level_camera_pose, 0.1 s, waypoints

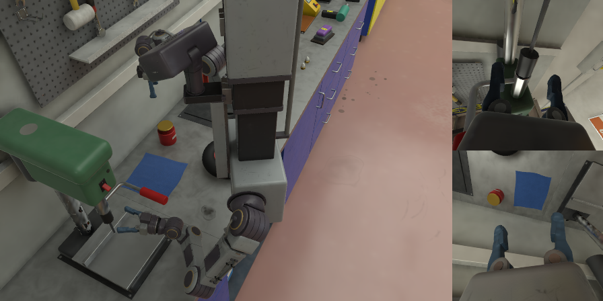R -313 837 1153, 0 100 0, 6 0 -100, 72. L -405 1086 725, -98 -17 11, -12 0 -99, 72. Base. Camera 2245, -3 72 69, 100 4 0
R422709538500600500506500400072 L399772431402483511488500401072 B500500500

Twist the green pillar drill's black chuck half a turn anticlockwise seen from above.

L403772430403484518481500402072
